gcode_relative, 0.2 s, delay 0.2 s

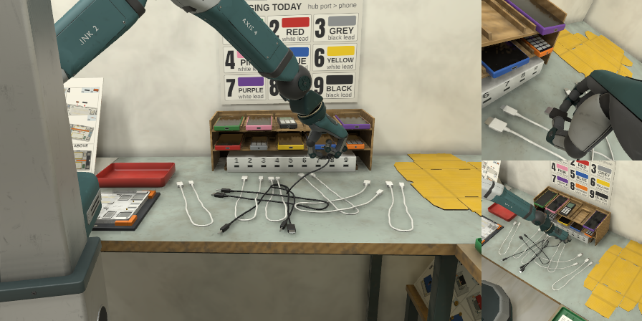R 322 -605 888, 26 7 -96, 1 -100 -7, 4, tips 19 33 106, 18 60 108, 7 45 62. Base. Camera -589 -264 1178, 95 -14 -29, -15 -99 -3

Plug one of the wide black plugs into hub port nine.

G91 G1 X8.0 Y-19.5 Z-8.2 A-1.8 B-5.3 C-4.5 S0.0
